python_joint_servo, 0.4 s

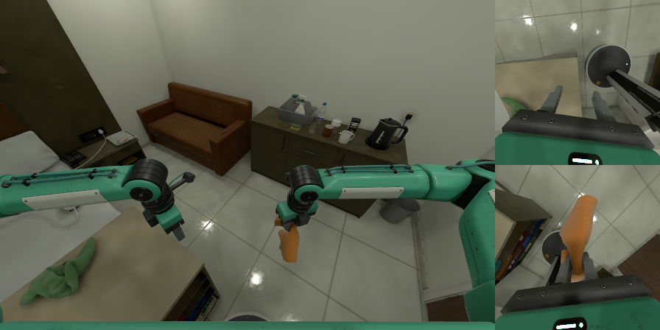R joints 83 44 -96 130 79 -85 69, 413 -144 1121, 0 0 -100, 30 -95 0, 22. L joints 84 58 -88 139 86 -91 34, 377 216 1172, -1 0 -100, -74 -67 1, 60. Torso joints 844. Base. Head 0 42. Camera 138 0 1642, 74 0 -67, 0 -100 0
right.servo_j([1.453, 0.761, -1.675, 2.269, 1.384, -1.481, 1.212])
right.gripper.move(0.022)
left.servo_j([1.466, 1.009, -1.538, 2.427, 1.500, -1.582, 0.587])
left.gripper.move(0.060)
torso.move(0.844)
base.move(0.000, 0.000, 0.000)
head.move(0.001, 0.734)

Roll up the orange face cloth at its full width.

right.servo_j([1.454, 0.763, -1.674, 2.269, 1.385, -1.481, 1.209])
right.gripper.move(0.012)
left.servo_j([1.466, 1.008, -1.537, 2.428, 1.499, -1.582, 0.589])
base.move(0.001, -0.003, -0.052)
head.move(0.003, 0.734)
